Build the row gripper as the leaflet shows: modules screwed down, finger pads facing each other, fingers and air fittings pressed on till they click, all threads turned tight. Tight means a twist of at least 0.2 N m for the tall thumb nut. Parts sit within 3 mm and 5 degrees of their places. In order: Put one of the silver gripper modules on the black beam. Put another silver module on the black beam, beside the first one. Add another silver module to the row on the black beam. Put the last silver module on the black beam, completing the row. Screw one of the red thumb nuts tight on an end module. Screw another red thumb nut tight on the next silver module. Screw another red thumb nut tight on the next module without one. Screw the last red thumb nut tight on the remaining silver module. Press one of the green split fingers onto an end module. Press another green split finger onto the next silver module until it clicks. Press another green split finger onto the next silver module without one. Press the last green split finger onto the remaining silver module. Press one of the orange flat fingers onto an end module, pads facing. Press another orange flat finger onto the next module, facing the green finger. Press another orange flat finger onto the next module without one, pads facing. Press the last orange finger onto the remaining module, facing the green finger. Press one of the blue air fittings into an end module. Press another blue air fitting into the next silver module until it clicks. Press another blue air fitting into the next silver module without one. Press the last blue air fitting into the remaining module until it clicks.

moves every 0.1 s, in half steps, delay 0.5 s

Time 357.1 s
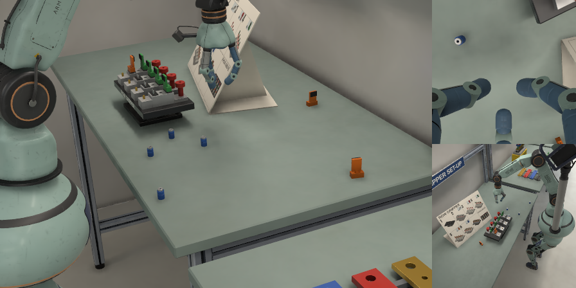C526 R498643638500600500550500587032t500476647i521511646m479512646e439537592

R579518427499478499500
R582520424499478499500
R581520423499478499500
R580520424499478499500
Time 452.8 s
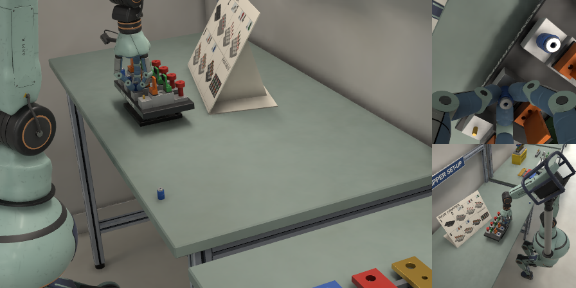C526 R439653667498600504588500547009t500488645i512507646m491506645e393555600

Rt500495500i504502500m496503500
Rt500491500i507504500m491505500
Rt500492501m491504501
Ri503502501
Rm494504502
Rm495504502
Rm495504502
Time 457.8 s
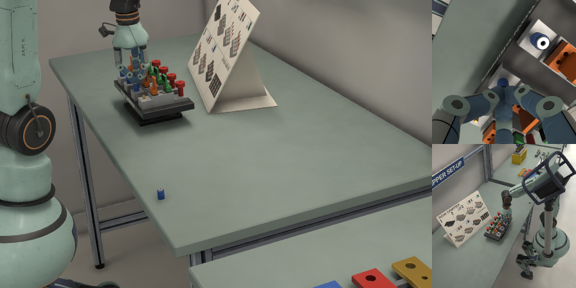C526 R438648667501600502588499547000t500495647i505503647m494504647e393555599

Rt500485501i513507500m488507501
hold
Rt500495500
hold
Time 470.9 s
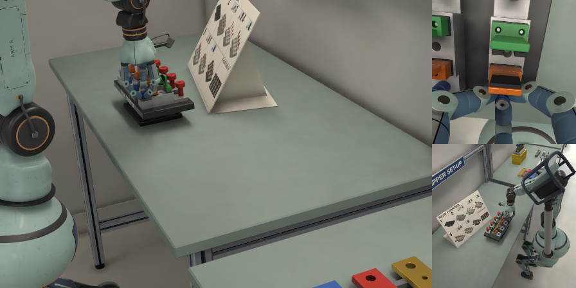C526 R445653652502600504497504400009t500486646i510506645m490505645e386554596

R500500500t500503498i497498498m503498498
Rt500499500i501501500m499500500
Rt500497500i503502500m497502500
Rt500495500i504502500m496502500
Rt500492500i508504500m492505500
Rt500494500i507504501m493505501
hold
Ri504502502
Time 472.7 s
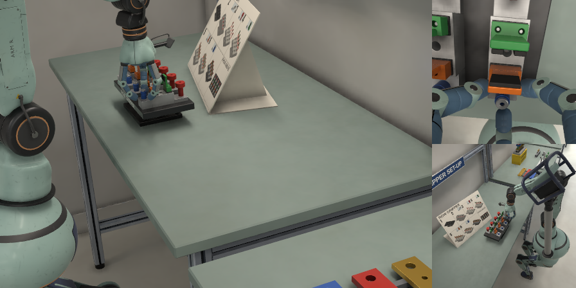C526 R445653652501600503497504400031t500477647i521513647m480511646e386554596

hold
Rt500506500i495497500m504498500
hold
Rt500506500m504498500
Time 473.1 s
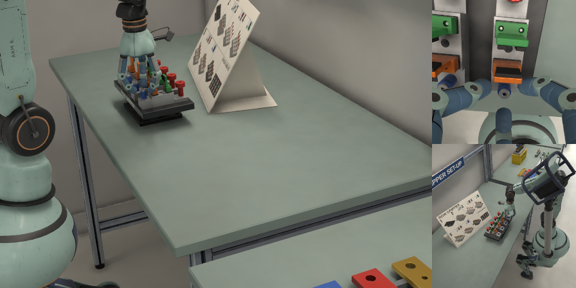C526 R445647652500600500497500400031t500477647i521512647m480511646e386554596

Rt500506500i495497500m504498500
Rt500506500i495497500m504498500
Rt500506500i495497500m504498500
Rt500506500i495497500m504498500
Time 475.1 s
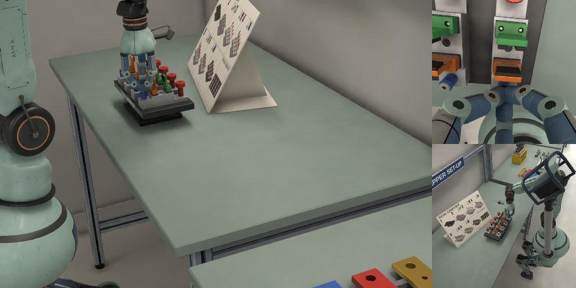C526 R445647652500600500497500400000t500495647i506504647m494504646e386554596

hold
R499526501
hold
hold
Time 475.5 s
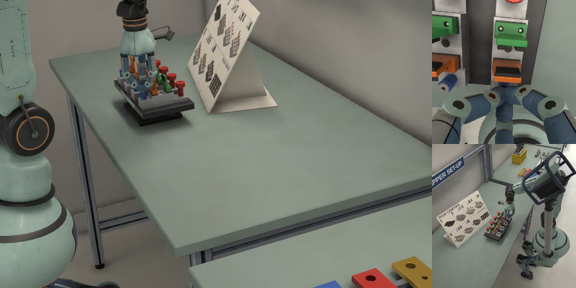C526 R445648652500600501497501400000t500495647i506504647m494504646e386554596

R501496501t500524483i471482474m528483476
R499492501t500512492i483489487m516490488
Rt500490498i505502497m495502498
Rt500484500i513506499m488506500
hold
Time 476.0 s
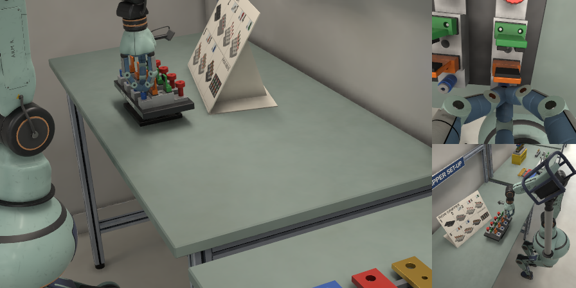C526 R445648652501600501497501400000t500495647i506504647m494504646e386554596

hold
Ri504502501
Rt500499500
R500512500
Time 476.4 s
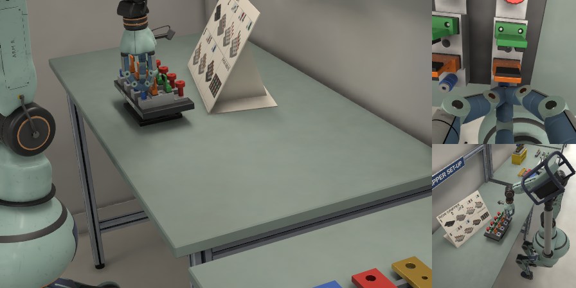C526 R445647652500600500497500400001t500492645i507504645m493504645e386554596

R500526500
R500530500
R500528500499502501500
R499516499
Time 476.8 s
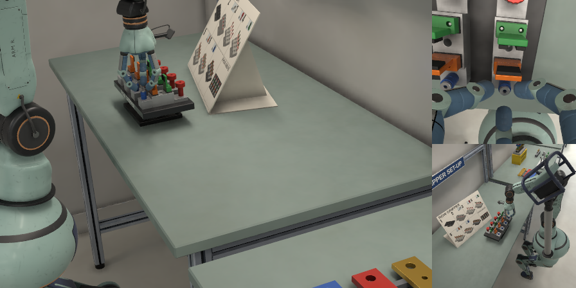C526 R445647652500600500497500400025t500480646i518510646m482510646e386554596

R500506500500500500500
Ri502500501
Rt500505500i498498501m504498500
hold
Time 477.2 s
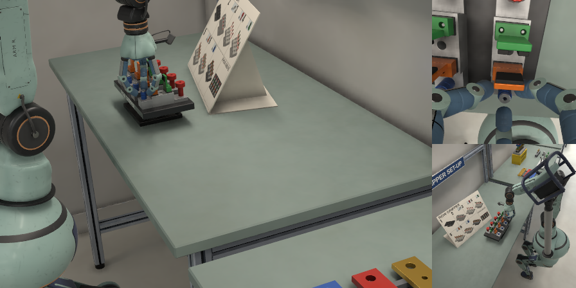C526 R445652652499600500497500400026t500479646i518510646m482510646e388555598

Ri497497501m504498500
Rt500505500i496497500m504498500
Ri496497500m504498500
Rt500505500i498498500m504497500
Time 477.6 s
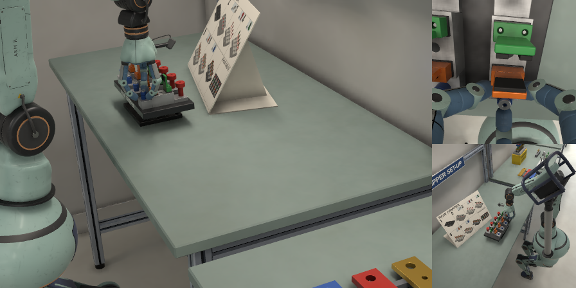C526 R444653652499600499497499400025t500479646i516510646m482510646e388555598

Rt500499500i500499500m504497500
Rt500499500m502499500
Rt500506497i491494495m507496496
Rt500513494i484491491m513492491
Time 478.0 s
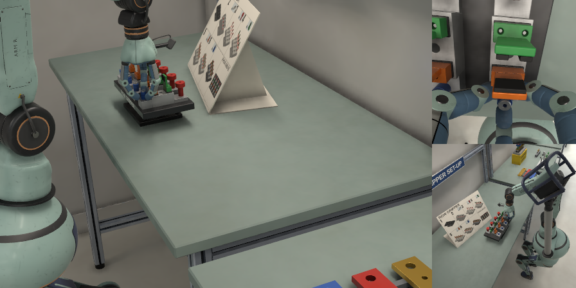C526 R445653652499600499497499400015t500486647i513508647m486508647e388555598

Rm513492491
Ri486491492
hold
Rm512493493
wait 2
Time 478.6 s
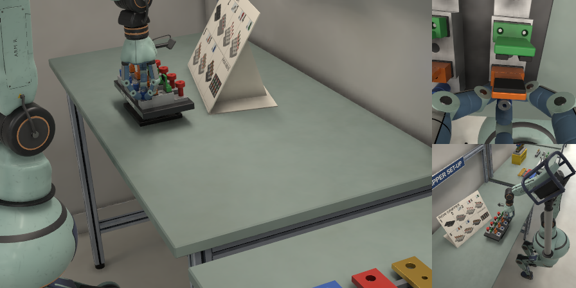C526 R445653652499600499497499400009t500488646i511508647m490506646e388555598

R500498500
R500496500
hold
R500496500t500512493i485489490m513491491
Rt500514493i483488489m515490490
Rt500515492i482487488m517489489
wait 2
Rt500508497i491493495m509494495
R500498500t500501500i499500500m499500500
Rt500498500i502501500m498501500
Rt500496499i503502499m497502499
Rt500492499i507503499m494504499
Rm494504500
Rt500496500m495503501
hold
R500498500i502500501
R500484500i502500501
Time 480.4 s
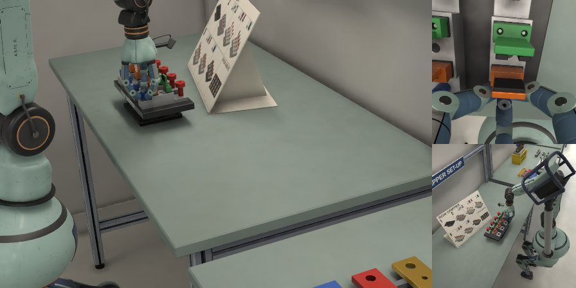C526 R445653652499600499497499400015t500484646i513509647m488507646e388555598

R497468500t500494500i508503501m494503500
R483454493t500489500i510505500m490505500
R467448487
R452448482
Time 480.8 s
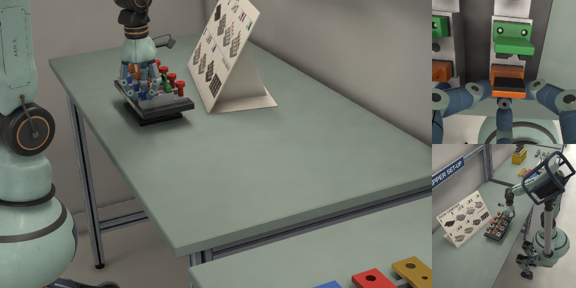C526 R445653652499600499497499400026t500479646i517511646m482511647e388555598

R445454477500500500500
R453466480
R467478487500500500500
R485490495
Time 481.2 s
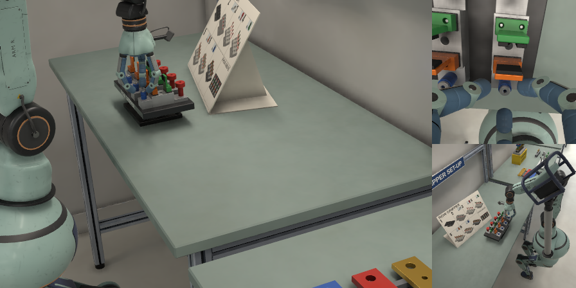C526 R442645651499600500497500400040t500472646i525514647m476514647e383555592

hold
hold
hold
hold
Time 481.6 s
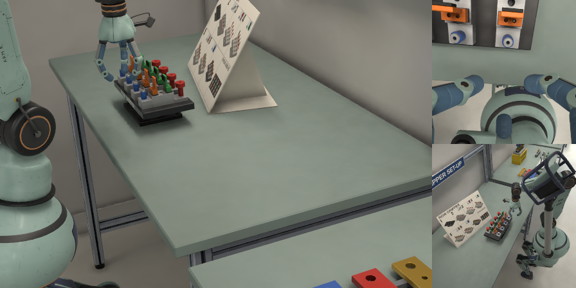C526 R432636647500600500497500400048t500468646i528516647m472516647e376556582

hold
hold
hold
hold
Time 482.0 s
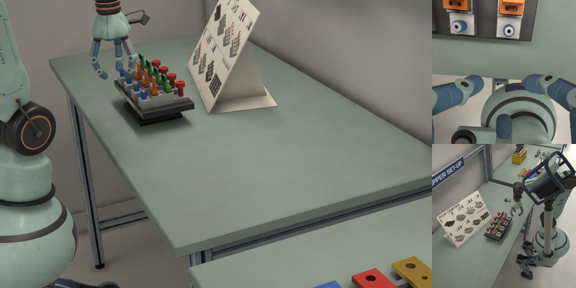C526 R431636646500600500497500400048t500468646i528516647m472516647e376556582

hold
hold
hold
hold
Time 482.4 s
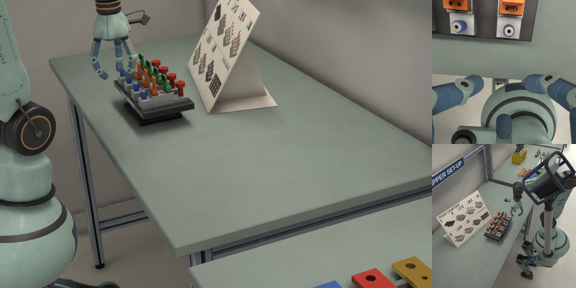C526 R431636646500600500497500400048t500468646i528516647m472516647e376556582

hold
hold
hold
hold
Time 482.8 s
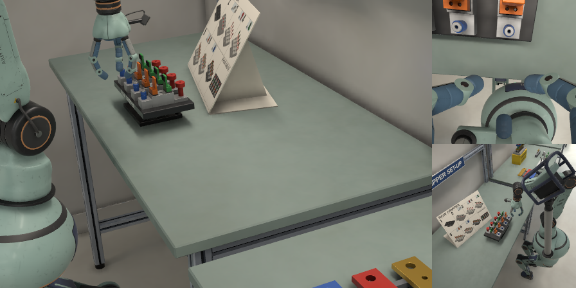C526 R431636646500600500497500400048t500468646i528516647m472516647e376556582

done
